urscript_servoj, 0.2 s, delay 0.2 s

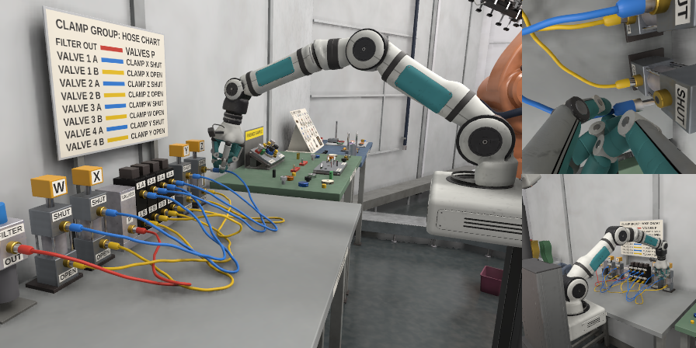R joints 3 47 63 7 59 53, 790 -15 136, 20 9 -98, 51 -86 3, 16, tips 0 -10 147, -20 6 93, 17 23 146, -6 8 147, 13 4 124. Torso joints 670. Base. Camera 160 1069 393, 40 -89 -22, -91 -41 1
servoj([0.0565, 0.8276, 1.0994, 0.1165, 1.0223, 0.9271])
rq_move(229)
set_thumb([0.000, -0.010, 0.147])
set_index([-0.020, 0.006, 0.093])
set_middle([0.017, 0.023, 0.146])
set_ring([-0.006, 0.008, 0.147])
set_little([0.013, 0.004, 0.124])
set_torso([0.670])
set_base([0.000, 0.000, 0.0000])

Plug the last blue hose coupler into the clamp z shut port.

servoj([0.0549, 0.8391, 1.0798, 0.1156, 1.0301, 0.9297])
rq_move(253)
set_thumb([0.000, -0.006, 0.145])
set_ring([-0.004, 0.005, 0.145])
set_little([0.013, 0.005, 0.122])
set_base([0.000, 0.000, -0.0002])
